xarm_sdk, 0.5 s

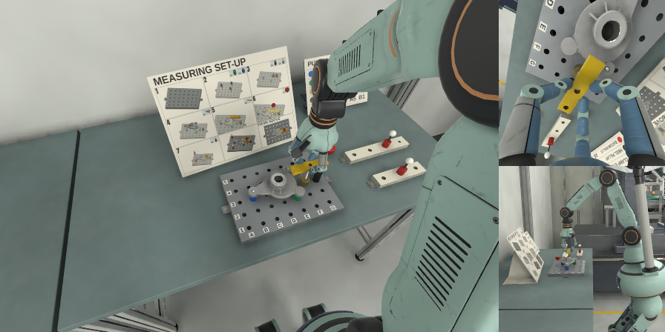R 388 -90 114, 1 0 -100, 100 2 1, 26, tips 0 -24 147, 16 12 145, -16 12 145. Base. Head -18 52. Camera 45 187 624, 59 -19 -79, -31 -95 0
arm.set_servo_cartesian([387.7, -90.5, 113.6, 179.5, -0.2, 90.9])
arm.set_gripper_position(158)
arm.move_thumb(0.0, -23.9, 147.2)
arm.move_index(16.2, 12.0, 145.5)
arm.move_middle(-15.7, 11.8, 145.4)
base.move(0.0, 0.0, 0.0)
head.move(-17.8, 52.0)

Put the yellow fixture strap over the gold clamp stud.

arm.set_servo_cartesian([388.0, -88.7, 106.5, 180.9, -0.3, 91.4])
arm.set_gripper_position(70)
arm.move_thumb(0.0, -16.0, 144.4)
arm.move_index(13.1, 7.8, 143.7)
arm.move_middle(-11.8, 6.7, 143.1)
base.move(-0.2, 0.0, 0.0)
head.move(-17.7, 52.0)
